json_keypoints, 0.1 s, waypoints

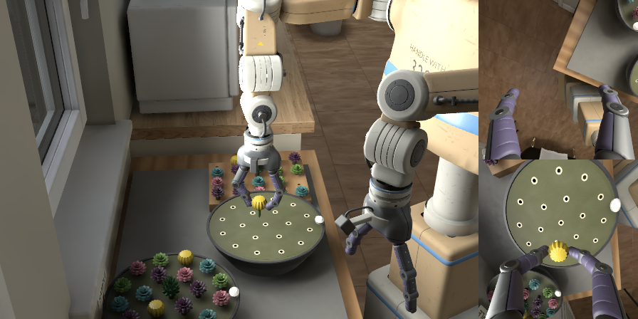R 404 -181 174, 0 -1 -100, -70 71 0, 27, tips 0 -22 146, 0 22 146. L 419 233 299, 0 0 -100, 0 -100 0, 126, tips 0 75 146, 0 -74 147. Base. Camera 956 805 982, -39 -76 -53, -88 47 -2
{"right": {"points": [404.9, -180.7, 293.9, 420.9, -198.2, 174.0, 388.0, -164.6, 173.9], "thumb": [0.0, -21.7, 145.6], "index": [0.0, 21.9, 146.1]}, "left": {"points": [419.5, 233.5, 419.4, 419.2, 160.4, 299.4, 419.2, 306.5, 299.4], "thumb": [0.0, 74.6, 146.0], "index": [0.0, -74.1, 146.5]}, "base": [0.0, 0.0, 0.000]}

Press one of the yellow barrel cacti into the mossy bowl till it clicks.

{"right": {"points": [419.4, -168.4, 273.9, 431.6, -181.1, 154.1, 408.2, -157.4, 153.8], "thumb": [0.0, -0.2, 136.7], "index": [0.0, -8.8, 132.0]}, "left": {"points": [419.4, 233.2, 419.4, 419.3, 160.1, 299.5, 419.3, 306.2, 299.4]}, "base": [0.1, 0.2, 0.000]}
